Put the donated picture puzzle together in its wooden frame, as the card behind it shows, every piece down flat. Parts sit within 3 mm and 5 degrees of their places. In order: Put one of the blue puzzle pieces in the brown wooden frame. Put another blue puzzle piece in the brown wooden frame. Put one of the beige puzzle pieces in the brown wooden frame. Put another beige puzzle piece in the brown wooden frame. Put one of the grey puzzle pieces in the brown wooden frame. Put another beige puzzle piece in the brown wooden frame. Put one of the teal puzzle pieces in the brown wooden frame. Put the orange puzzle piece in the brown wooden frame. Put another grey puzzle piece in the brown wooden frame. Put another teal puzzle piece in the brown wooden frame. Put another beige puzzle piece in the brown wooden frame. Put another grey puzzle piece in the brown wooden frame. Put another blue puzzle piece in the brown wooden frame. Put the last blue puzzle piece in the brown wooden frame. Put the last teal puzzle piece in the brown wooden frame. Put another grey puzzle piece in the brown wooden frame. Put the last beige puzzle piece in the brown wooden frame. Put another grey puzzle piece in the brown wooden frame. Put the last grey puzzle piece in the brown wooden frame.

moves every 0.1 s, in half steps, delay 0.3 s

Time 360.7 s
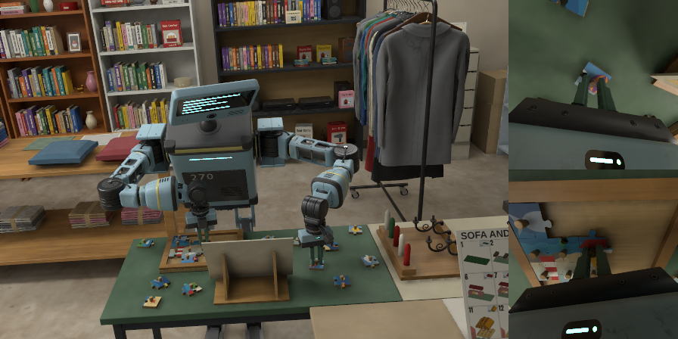C522 R434733643500600500598500522026e357676642 L536737605500600500402500481011e572667671

R500476500 L501476498
R497458497500504500500 L491458501
R491446488500512500500 L475446504500498500500
R482456479500524500500 L451444506500496500500
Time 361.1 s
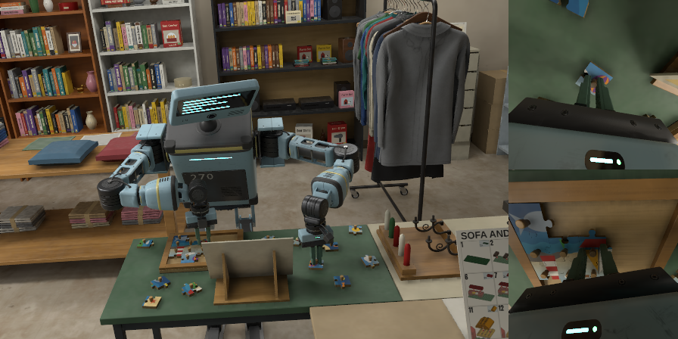C522 R434731643500600500598500522026e357675642 L536734605500600500402500481011e573666671

R471478468500538500500 L425450509500496500500e480476474
R463496460502548501500 L402464512502494501500e470478464
R458500451500558500500 L386484517502494501500e459488454
R455500446500562500500 L375498517500494500500e447494445
